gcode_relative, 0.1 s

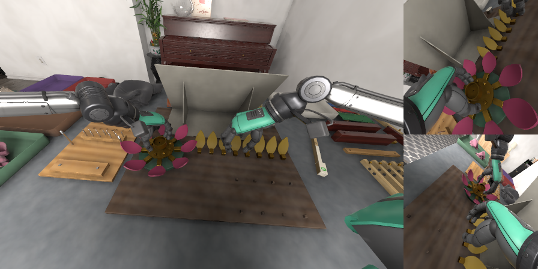R 384 -225 116, 0 0 -100, 40 91 0, 33, tips 15 23 125, 24 71 126, 6 71 125, -10 40 66, -21 40 59. L 502 2 80, 0 0 -100, -60 80 0, 56, tips 15 -11 124, 23 -82 125, 6 -82 125, -10 -40 66, -21 -39 59. Base. Camera 174 -26 426, 66 -25 -71, -29 -95 6

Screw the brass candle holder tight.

T1 G91 G1 X0.0 Y0.0 Z0.0 A0.0 B0.0 C0.0 S33.3
T2 G91 G1 X0.0 Y0.0 Z0.0 A-0.1 B0.0 C8.0 S56.5
